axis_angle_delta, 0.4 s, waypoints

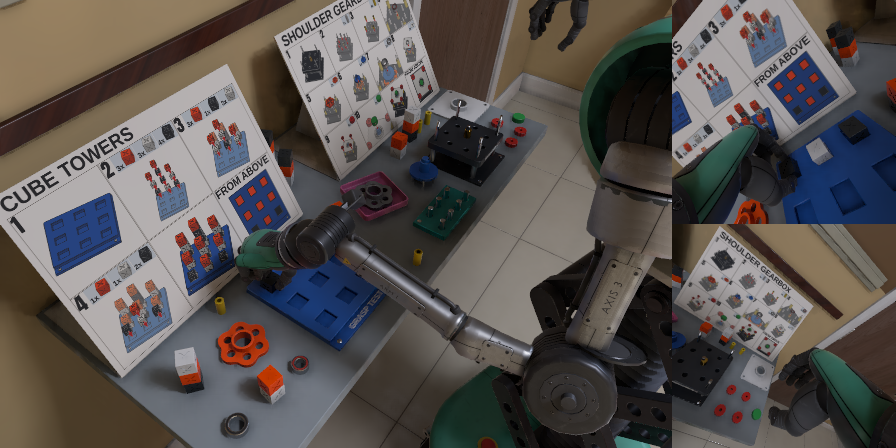R 431 -172 1034, 9 2 -100, 97 22 10, 40, tips 15 19 124, 21 74 125, 4 74 125, -12 75 122, -27 77 109. L 378 496 831, 7 4 -100, -93 -35 -8, 11, tips 16 -29 124, 15 -65 125, 6 -45 62, -10 -43 56, -22 -42 51. Camera -134 738 1519, 57 -41 -71, -58 -82 1

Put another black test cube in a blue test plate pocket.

right position: 0.0 0.0 0.0; gripper: 4.0; thumb: 0.0 0.0 0.0; index: 0.0 0.0 0.0; middle: 0.0 0.0 0.0; ring: 0.0 0.0 0.0; little: 0.0 0.0 0.0
left position: 0.0 0.1 0.0; rotation: 0.30 0.82 0.49 0.1; gripper: 1.4; thumb: 0.0 0.3 0.0; index: 0.0 -0.4 0.0; middle: 0.0 0.0 0.0; ring: 0.0 0.0 0.0; little: 0.0 0.0 0.0
